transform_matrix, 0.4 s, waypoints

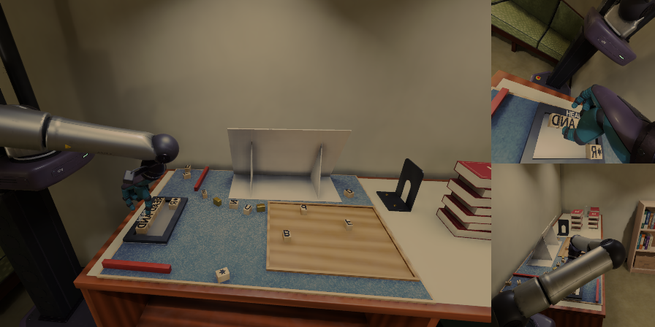R 444 -103 91, 0 -1 -100, -96 27 0, 27, tips 15 18 124, 15 76 126, 7 43 73, -10 40 63, -22 40 56. Base. Camera 825 -684 544, -9 89 -44, 100 10 -1
matrix: -0.269 -0.963 0.001 0.444 -0.963 0.269 -0.012 -0.103 0.011 -0.005 -1.000 0.091; gripper: 0.027; thumb: 0.015 0.018 0.124; index: 0.015 0.076 0.126; middle: 0.007 0.043 0.073; ring: -0.010 0.040 0.063; little: -0.022 0.040 0.056
base: 0.000 0.000 0.000

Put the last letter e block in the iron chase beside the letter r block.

matrix: -0.886 -0.463 0.001 0.468 -0.463 0.886 -0.003 -0.071 0.000 -0.003 -1.000 0.123; gripper: 0.026; index: 0.015 0.077 0.126; middle: 0.007 0.043 0.074; ring: -0.010 0.040 0.066; little: -0.022 0.040 0.060
